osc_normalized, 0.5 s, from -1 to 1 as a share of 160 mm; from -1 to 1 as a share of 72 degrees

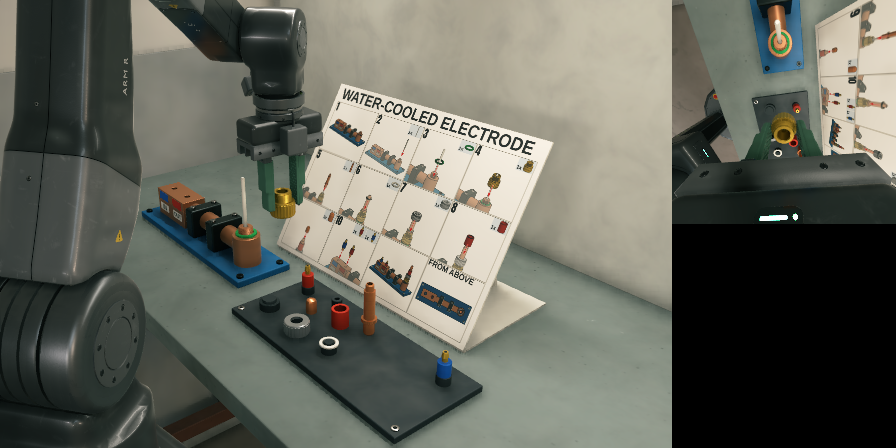R 481 155 168, 0 -1 -100, 98 -22 0, 35. Base. Camera -155 -508 555, 68 60 -42, 66 -75 0

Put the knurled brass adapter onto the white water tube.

[0.157, 0.633, 0.215, -0.001, -0.001, 0.249, 0.54, 0.000, 0.000, 0.000]
